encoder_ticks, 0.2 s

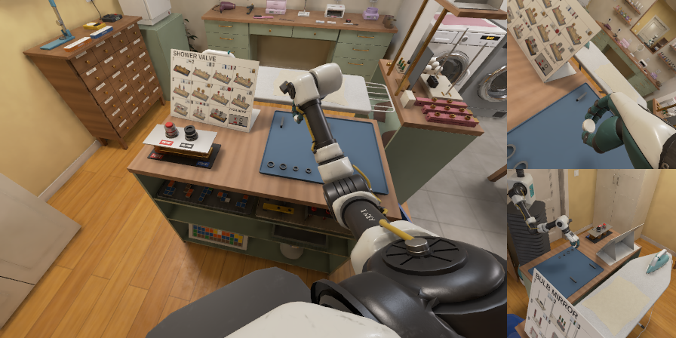R joints 36 30 87 18 -87 15, 568 -456 174, 0 0 -100, 94 -34 0, 20, tips 15 29 124, 24 64 125, 6 65 125, -10 43 56, -22 41 51. Torso joints 405. Base. Head -25 50. Camera 64 -39 643, 57 -27 -77, -42 -91 0
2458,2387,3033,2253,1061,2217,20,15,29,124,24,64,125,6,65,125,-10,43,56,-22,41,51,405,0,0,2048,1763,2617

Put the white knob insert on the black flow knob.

2459,2385,3033,2250,1060,2217,6,17,47,119,22,54,122,6,58,122,-10,43,56,-21,41,52,405,4,3,2100,1764,2617
